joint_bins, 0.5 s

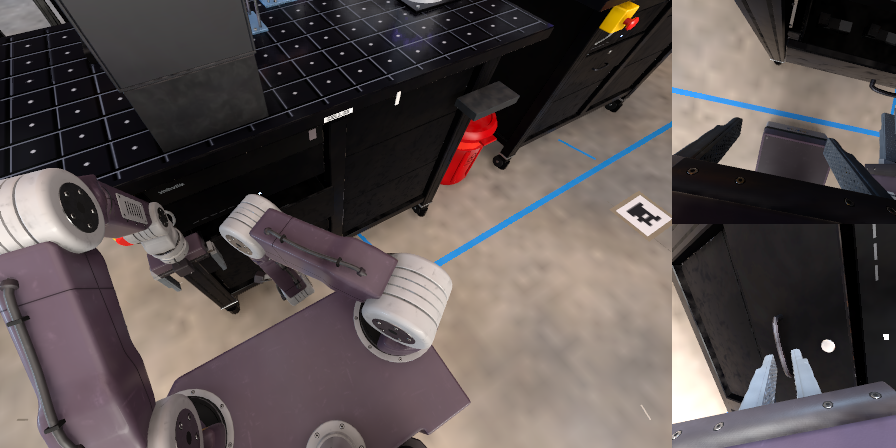R joints -32 88 113 -150 74 101, 471 -82 97, 83 -5 -56, 56 0 83, 22. L joints -8 46 109 0 25 8, 422 136 213, 0 0 -100, 0 -100 0, 110. Torso joints 586. Camera 1 -33 943, 45 -25 -86, -49 -87 0

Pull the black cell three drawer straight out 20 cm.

141 141 95 120 112 114 51 128 128 128 128 128 128 255 128
